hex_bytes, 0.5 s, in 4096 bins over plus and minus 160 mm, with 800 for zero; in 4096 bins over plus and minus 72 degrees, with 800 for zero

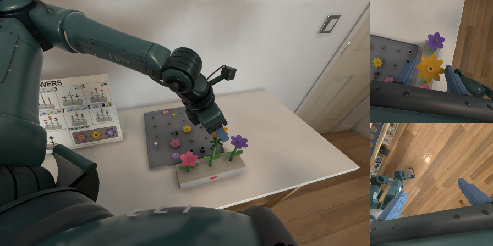R 575 210 -139, 0 100 0, 90 0 -44, 110. L 95 294 281, 48 87 13, 26 0 -96, 59. Base. Head 26 44. Camera 1359, 0 70 72, 100 0 0

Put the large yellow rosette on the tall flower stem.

8008008008008008000007D48368528007FF80E7F7800800800800800
